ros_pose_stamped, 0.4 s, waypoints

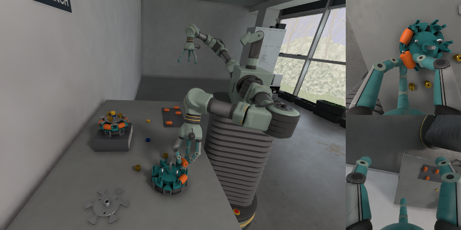R 450 -370 365, 0 0 -100, 0 100 0, 142, tips 0 -82 147, 71 41 147, -71 41 147. L 310 580 88, 0 32 -95, 82 55 19, 16, tips 0 31 146, 6 -4 144, -7 -4 145. Base. Camera 286 1110 513, 16 -90 -41, -98 -20 7
right_pose: {position: {x: 0.4501, y: -0.3701, z: 0.3652}, orientation: {x: 0.000, y: 1.000, z: -0.002, w: 0.001}}
right_gripper: {position: 0.1421}
right_thumb: {thumb_x: 0.0000, thumb_y: -0.0818, thumb_z: 0.1467}
right_index: {index_x: 0.0707, index_y: 0.0408, index_z: 0.1467}
right_middle: {middle_x: -0.0707, middle_y: 0.0408, middle_z: 0.1467}
left_pose: {position: {x: 0.3104, y: 0.5797, z: 0.0884}, orientation: {x: -0.453, y: -0.876, z: -0.146, w: 0.074}}
left_gripper: {position: 0.0156}
left_thumb: {thumb_x: 0.0000, thumb_y: 0.0312, thumb_z: 0.1461}
left_index: {index_x: 0.0065, index_y: -0.0044, index_z: 0.1443}
left_middle: {middle_x: -0.0072, middle_y: -0.0043, middle_z: 0.1449}
base: {forward: 0.0000, left: 0.0000, turn_left: 0.000}

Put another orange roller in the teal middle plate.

right_pose: {position: {x: 0.4499, y: -0.3700, z: 0.3654}, orientation: {x: 0.000, y: 1.000, z: -0.001, w: 0.001}}
left_pose: {position: {x: 0.3119, y: 0.5781, z: 0.0880}, orientation: {x: -0.453, y: -0.876, z: -0.147, w: 0.074}}
left_gripper: {position: 0.0006}
left_thumb: {thumb_x: 0.0000, thumb_y: 0.0186, thumb_z: 0.1422}
left_index: {index_x: 0.0039, index_y: 0.0027, index_z: 0.1413}
left_middle: {middle_x: -0.0051, middle_y: 0.0037, middle_z: 0.1419}
base: {forward: 0.0001, left: -0.0002, turn_left: 0.000}
